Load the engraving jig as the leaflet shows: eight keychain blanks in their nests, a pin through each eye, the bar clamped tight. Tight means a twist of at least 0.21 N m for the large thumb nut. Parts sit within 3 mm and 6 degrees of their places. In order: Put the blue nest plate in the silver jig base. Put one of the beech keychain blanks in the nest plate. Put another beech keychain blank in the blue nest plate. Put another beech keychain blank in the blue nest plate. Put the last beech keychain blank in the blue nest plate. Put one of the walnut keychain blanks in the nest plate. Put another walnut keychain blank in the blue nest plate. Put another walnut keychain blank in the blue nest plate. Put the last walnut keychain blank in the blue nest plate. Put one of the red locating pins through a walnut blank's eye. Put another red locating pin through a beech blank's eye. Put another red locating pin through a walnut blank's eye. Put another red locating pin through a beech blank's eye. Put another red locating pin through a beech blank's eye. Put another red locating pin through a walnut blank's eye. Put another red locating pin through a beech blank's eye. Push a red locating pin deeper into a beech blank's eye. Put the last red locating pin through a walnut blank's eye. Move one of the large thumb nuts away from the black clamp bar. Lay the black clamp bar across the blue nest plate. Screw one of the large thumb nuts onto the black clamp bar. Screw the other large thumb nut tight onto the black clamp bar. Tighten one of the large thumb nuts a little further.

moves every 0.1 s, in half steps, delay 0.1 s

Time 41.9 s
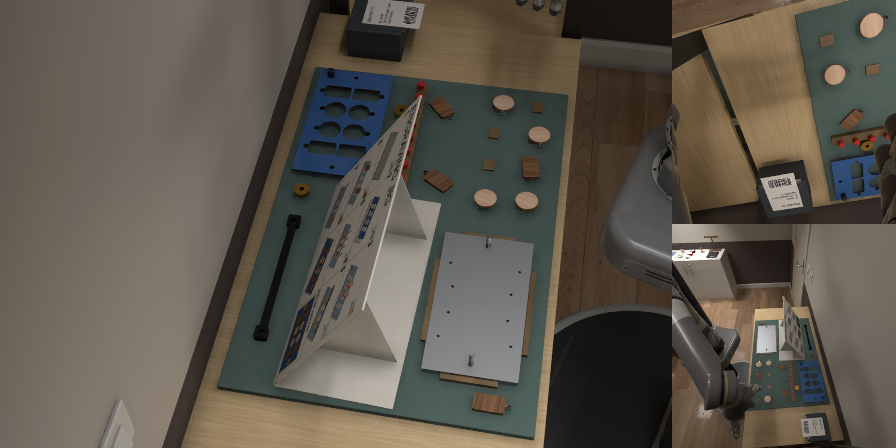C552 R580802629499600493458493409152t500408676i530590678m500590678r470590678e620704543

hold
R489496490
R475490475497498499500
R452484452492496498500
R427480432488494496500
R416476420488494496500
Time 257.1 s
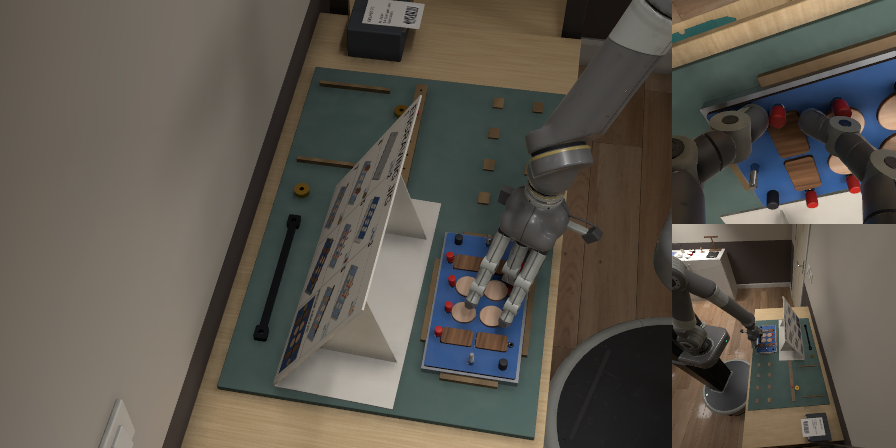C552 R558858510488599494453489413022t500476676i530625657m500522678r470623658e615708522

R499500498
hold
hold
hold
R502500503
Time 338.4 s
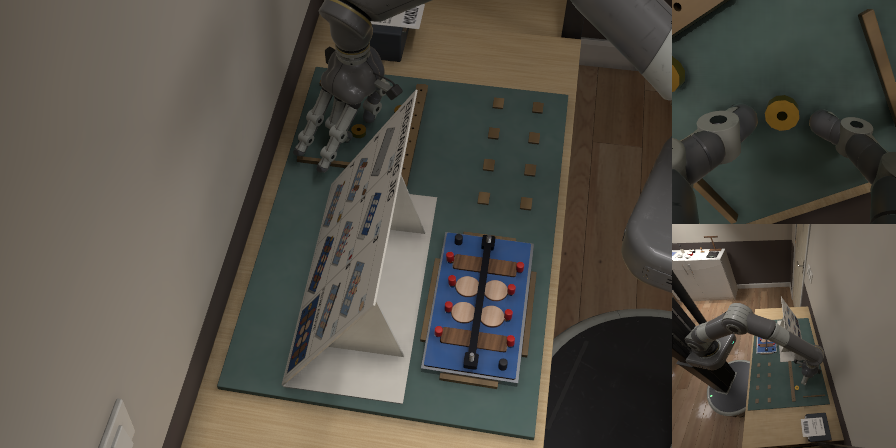C552 R491861595499600495436496423039t500467676i530625657m500530678r470623659e566741561

hold
hold
hold
R502500499500498500500
R501500497500496500500
hold
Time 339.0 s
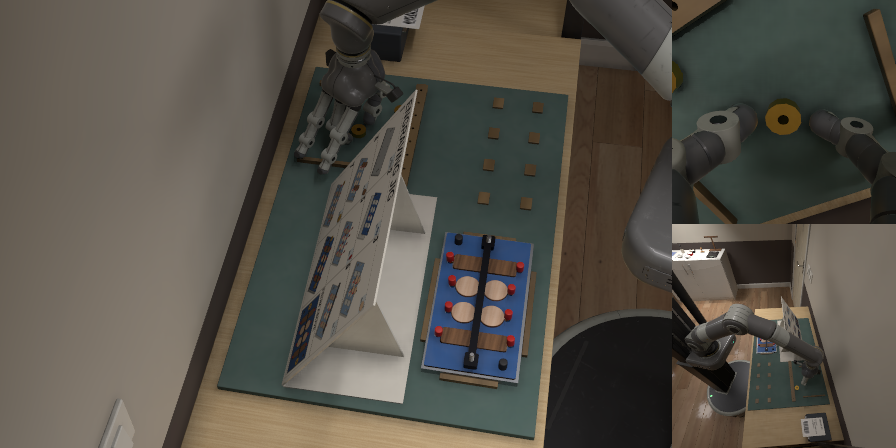C552 R491863595499600495436495423039t500467676i530625657m500530678r470622659e566742561

R500498500
hold
hold
R500500500500502500500t500504500m500496500r500502498
R500502500500504500500t500505500
R502502499500504500500m500496500
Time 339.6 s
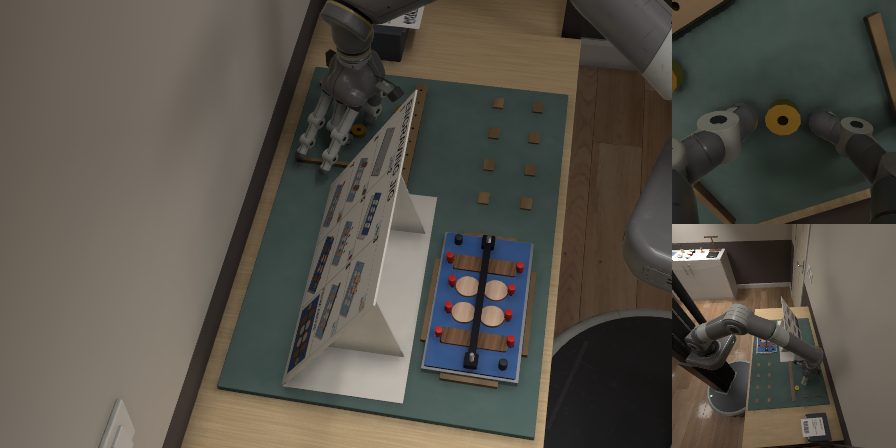C552 R491863595499600495437495423038t500468676i530625657m500529678r470622659e566742561

R502500499500504500500t500505500m500496500r500503497
R501498502500504500500t500505500m500496500
R499498503500506500500t500505500m500496500
Rt500505500m500496500
R500498500500504500500t500499500m500496500
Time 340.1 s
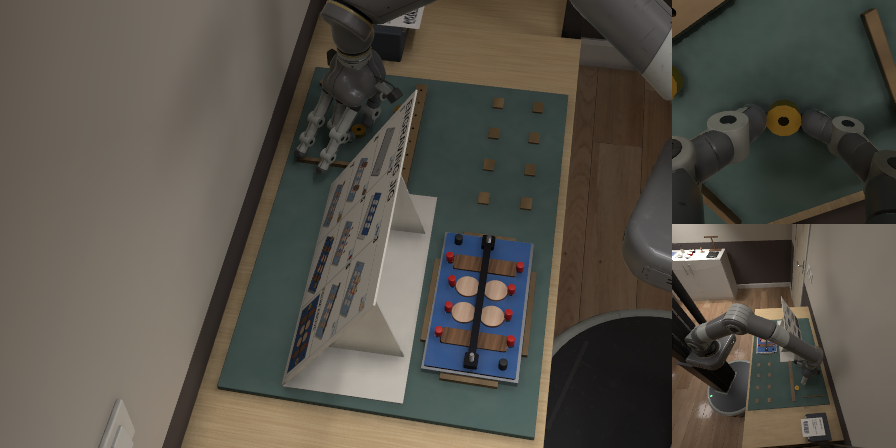C552 R491863595499600495433495426025t500475676i530625657m500523678r470621660e566742561

R502494499t500502499i500499501m500497499
R501492502t500505498i500495505m500492497r500501499
R504484510499496503500t500510497i500493506m500487495r500497503
R509476518498490504500t500510497i500493506r500493505
R525468525495476503500t500510497i500492506m500487496r500492506
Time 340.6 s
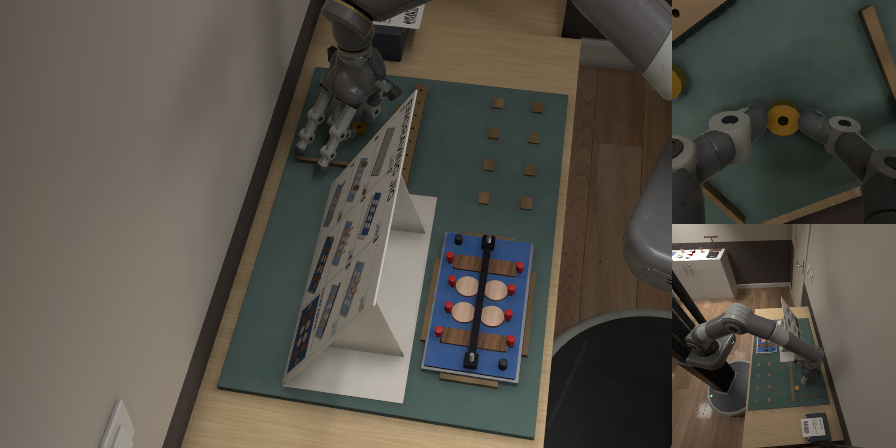C552 R491861596498600495433495426021t500476676i530621660m500521677r470619662e567740561

R541466529495456503500i500492506r500492506
R564470524495434503500i500492506r500492505
R586476513496414500500i500492505r500494504
R591484488497404499500i500492505
R591488465497402499500i500493504r500496502
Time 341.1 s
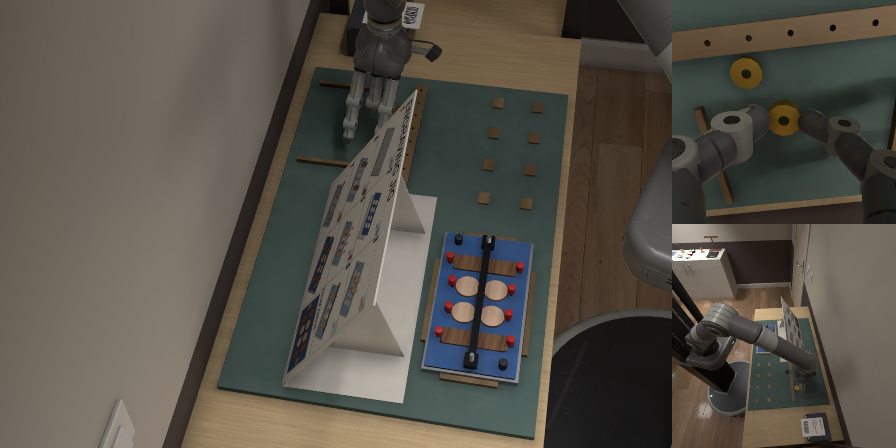C552 R505853602499600490479490403020t500477675i530609669m500521678r470607671e581732568

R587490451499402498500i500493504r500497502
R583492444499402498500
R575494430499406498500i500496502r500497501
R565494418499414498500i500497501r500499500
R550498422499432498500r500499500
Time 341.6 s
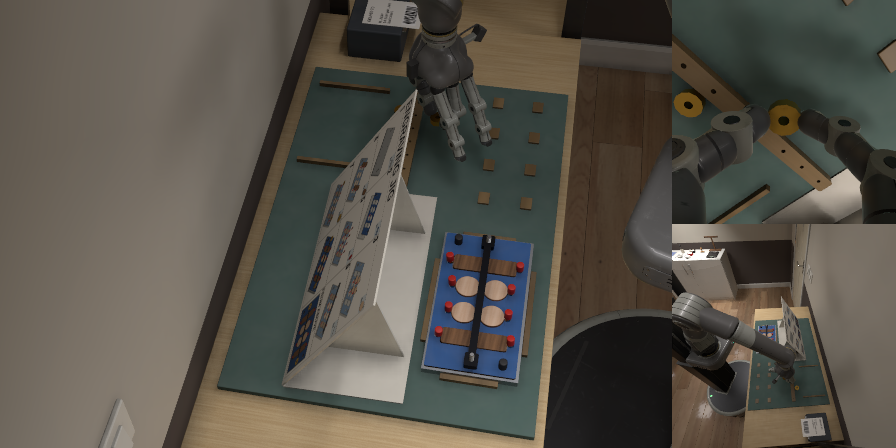C552 R528850588508599493566490426020t500477675i530600674m500521678r470603673e599719564

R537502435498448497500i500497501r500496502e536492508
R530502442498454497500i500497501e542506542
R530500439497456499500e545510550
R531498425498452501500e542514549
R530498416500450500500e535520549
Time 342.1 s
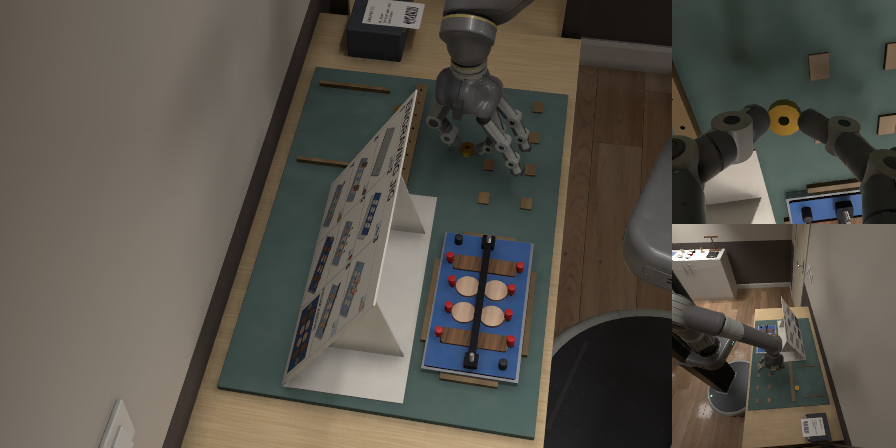C552 R539850568511599499595489472020t500477675i530595676m500521678r470598675e611717567

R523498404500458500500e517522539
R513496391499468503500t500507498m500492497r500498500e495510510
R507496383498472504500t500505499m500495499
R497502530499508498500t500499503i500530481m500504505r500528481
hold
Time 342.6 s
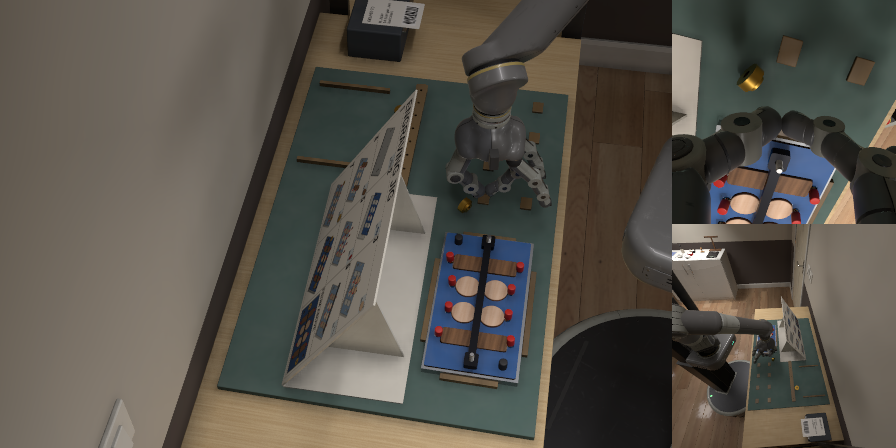C552 R544849539508600503599492510000t500487673i530595676m500508673r470596676e613719572

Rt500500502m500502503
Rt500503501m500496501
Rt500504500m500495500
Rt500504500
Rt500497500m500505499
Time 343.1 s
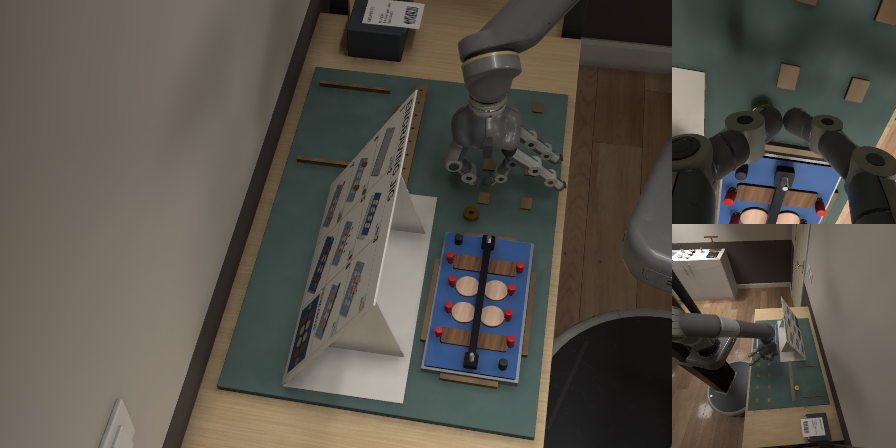C552 R543850549510599502599490501000t500487676i530624658m500509678r470624657e615721575

R497494495501502502500t500488500m500514499
R494494490501506502500t500481500m500521500
R484512474500516504500t500483500
R475530459500526507500
R478530464501522506500
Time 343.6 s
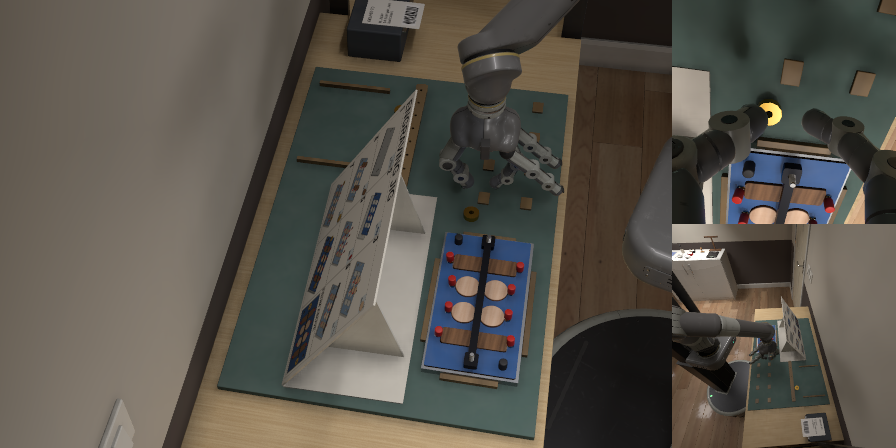C552 R541850547508600502600492494031t500473676i530624658m500527678r470625657e613720573

R487522480500512504500
R496512493499506503500
hold
hold
hold
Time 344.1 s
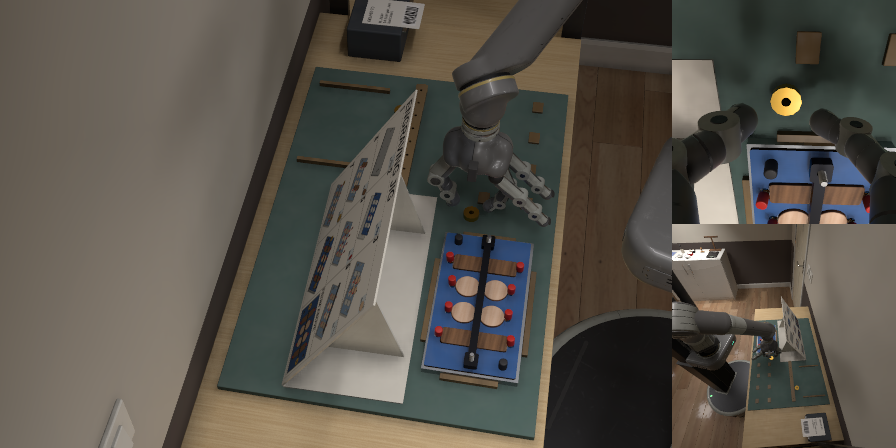C552 R538856542505600501598495482039t500468676i530624658m500530678r470625657e606721572

R502514499
R503526501
R503528501
R504522502
R501518502
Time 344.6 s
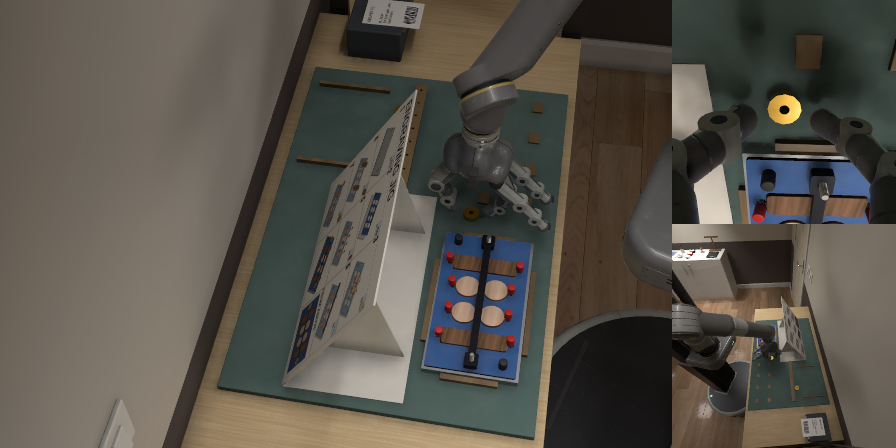C552 R538860542505600501598495482039t500468676i530624658m500530678r470625657e603723573

R500514500
R500508500
hold
hold
R499500503500498500500t500505500m500495500
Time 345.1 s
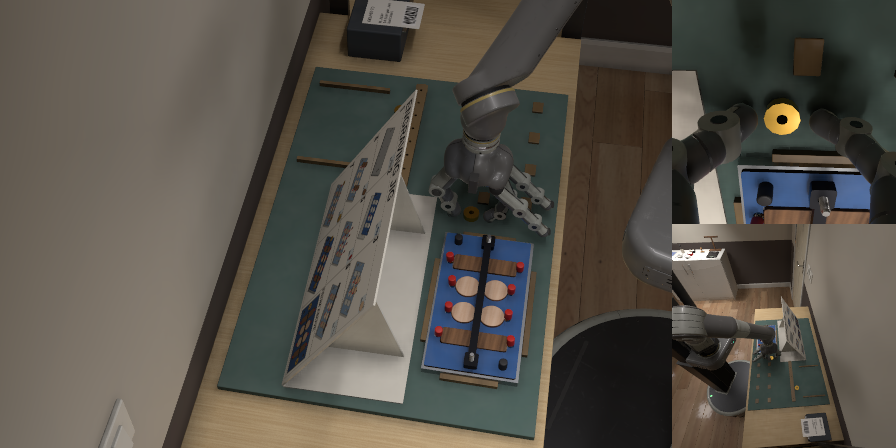C552 R539863542505600501598495482039t500468676i530624658m500530678r470625657e601724574

R499500503500494500500
R501502502500494500500t500505500m500495500
R500502500500496500500t500505500m500495500
R498500501501496502500t500505500m500495500
R498500501501494502500t500505500m500494500
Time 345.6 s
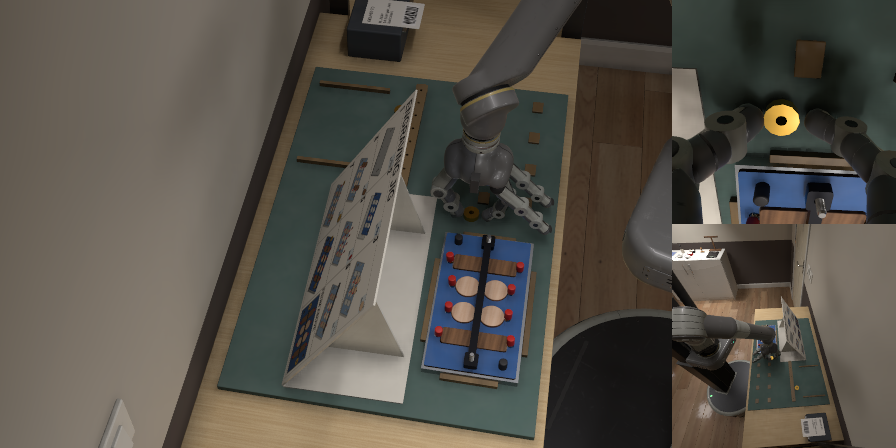C552 R539863542506600501599495486030t500473676i530624658m500526678r470625657e601725574

R501502502500494500500t500505500m500494500
R500500500500496500500t500500499m500498500
R500500500500496500500t500503499i500499500m500494498r500498501
R500498500t500507498i500496503m500489496r500493506
R500494500t500510497i500493506m500485494r500493506
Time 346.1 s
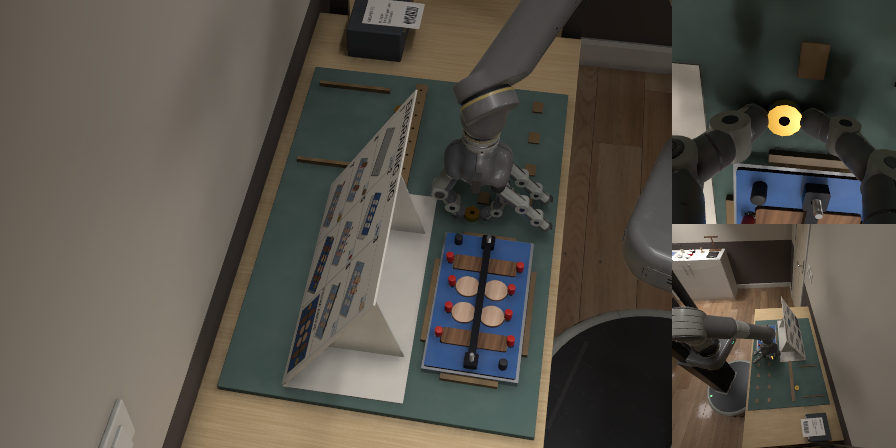C552 R539863542505600502599495491023t500476676i530623658m500522679r470624657e602725575

R500490500i500493505r500492506
R500484500500498500500t500510497i500494504m500485495r500492506
R500478500500496500500i500495503m500486495r500492506
R502472499500494500500i500499501r500492505
R502472499500492500500r500492505
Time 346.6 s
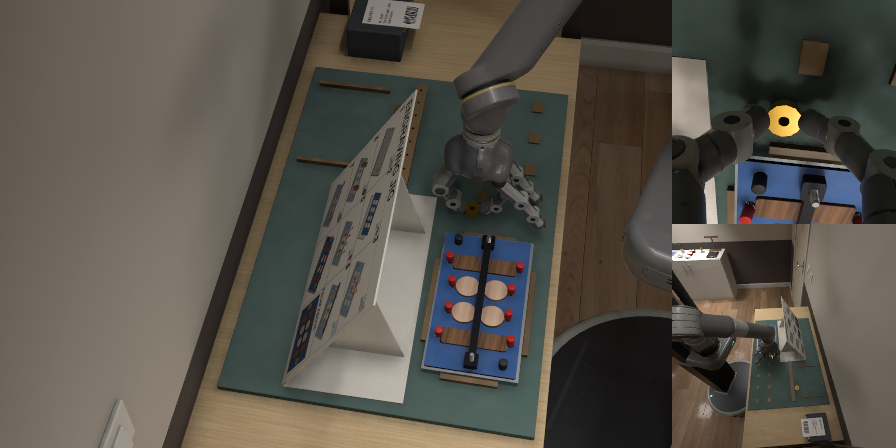C552 R539859542505600502600495493021t500477676i530606671m500521678r470612667e604723574

R500484500i500503498r500492505
Rr500492505
Rr500492504
hold
R502496499r500496502
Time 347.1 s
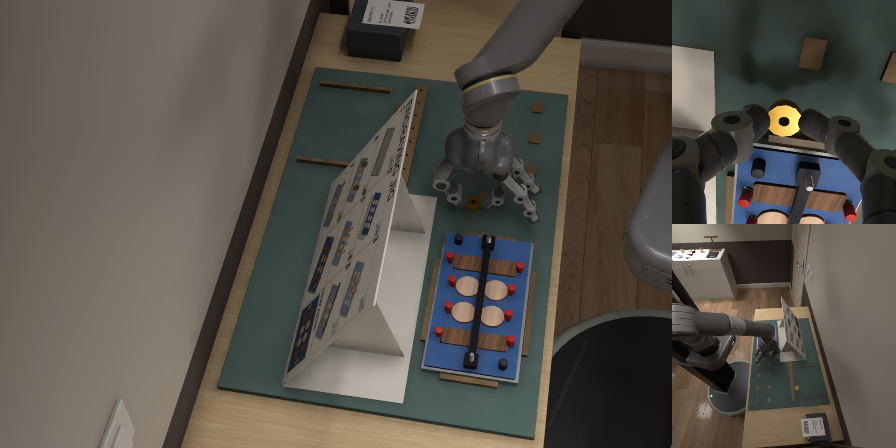C552 R539856542505600502600495496020t500477676i530606672m500521678r470600674e607722573

R501488494499496498500r500497501
R503480486500492496500
R508476474500488496500
R511478465500484496500
R513486449501480497500
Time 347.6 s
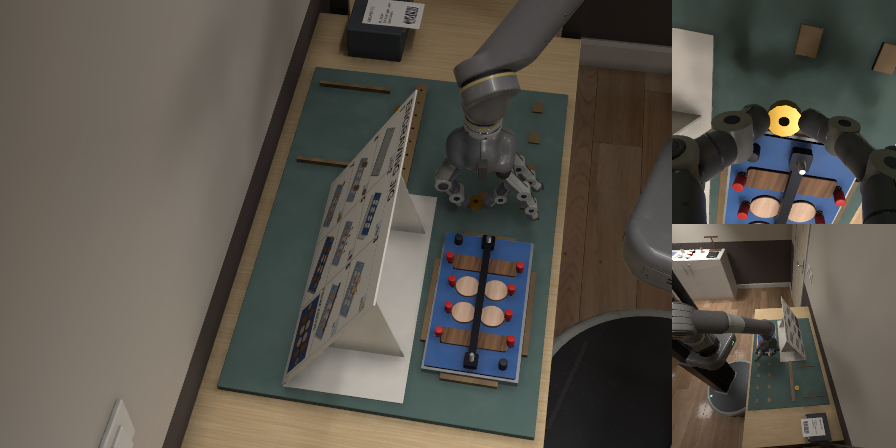C552 R540852539507600502600493502020t500477676i530605672m500521678r470595676e608720572

R516496438500478500500
R515500441498480501500
R513500452498484501500
R509502473498490501500
R504504491
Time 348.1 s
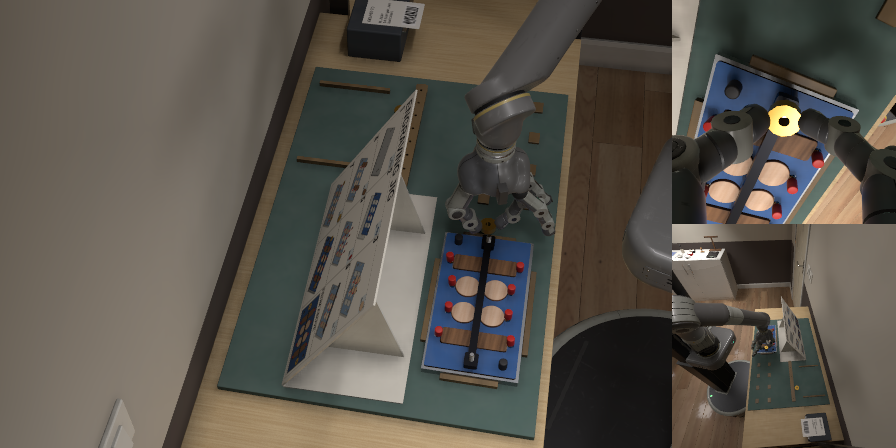C552 R544850524507600504598493520020t500477676i530605672m500521678r470595676e606719568

hold
hold
hold
hold
R499504503
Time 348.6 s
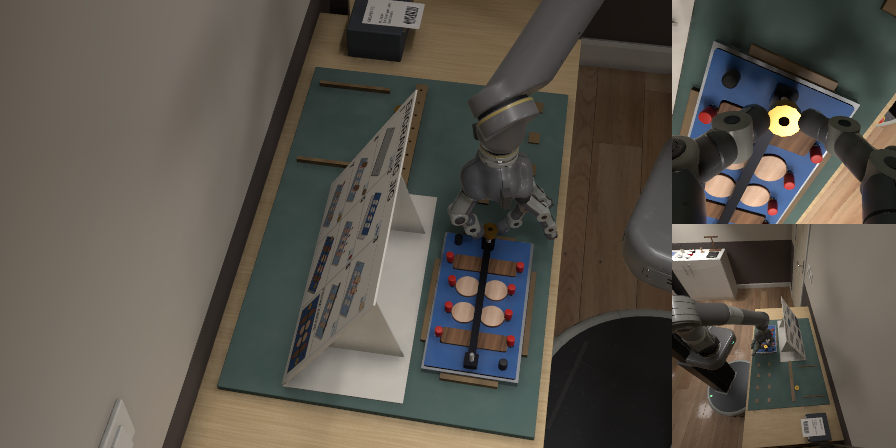C552 R544851523507600503597493522020t500477676i530605672m500521678r470595676e605719568

R499508503
R500508500
R500506500
R501506502
R501508502
